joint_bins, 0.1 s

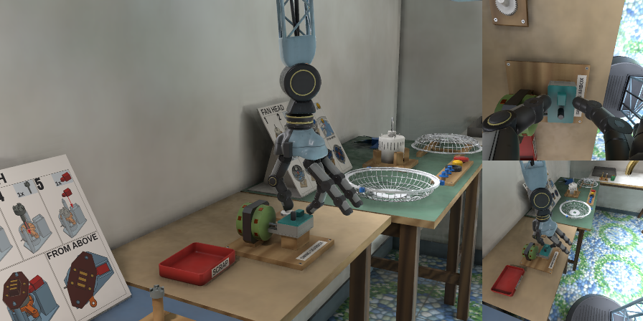R joints 24 70 -4 113 -62 -4 -144, 510 -237 106, 0 0 -100, -100 -1 0, 33, tips 0 -30 176, 30 125 157, 0 26 178, -30 125 157. Torso joints 871. Camera -22 808 480, 54 -81 -23, -84 -55 -2

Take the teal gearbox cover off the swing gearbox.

128 127 128 129 126 128 130 46 128 127 128 128 127 129 128 126 127 128 127 129 126
